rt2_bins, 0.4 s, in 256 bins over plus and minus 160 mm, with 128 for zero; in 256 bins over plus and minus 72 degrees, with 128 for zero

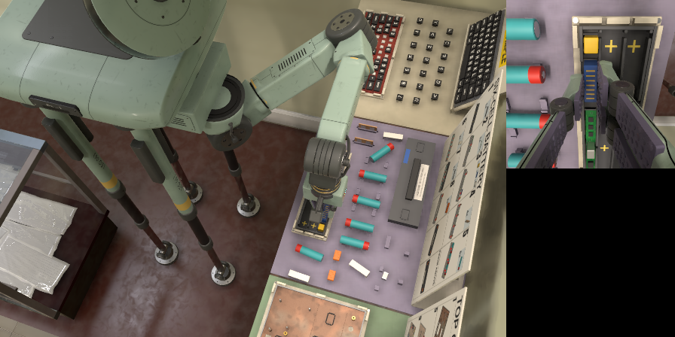R 519 -139 860, 0 0 -100, -100 0 0, 12. Camera 654 -615 1991, -26 41 -87, 94 32 -12

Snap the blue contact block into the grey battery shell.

0 128 128 137 128 128 128 240
